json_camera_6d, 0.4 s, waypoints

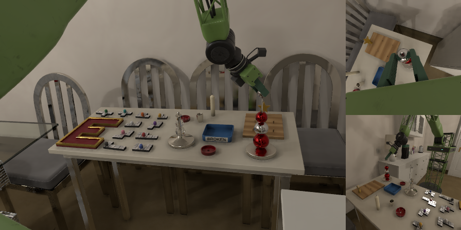R 307 -76 989, 68 56 48, 32 37 -87, 32. Base. Camera 601, -10 -91 -41
{"arm": {"position": [0.307, -0.076, 0.989], "rotation": [0.661, -0.747, -0.068, 0.323, 0.365, -0.873], "gripper": 0.032}, "base": [0.000, 0.000, 0.000]}

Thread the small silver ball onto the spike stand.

{"arm": {"position": [0.307, -0.073, 0.990], "rotation": [0.661, -0.747, -0.068, 0.322, 0.365, -0.874], "gripper": 0.028}, "base": [0.000, 0.000, 0.000]}
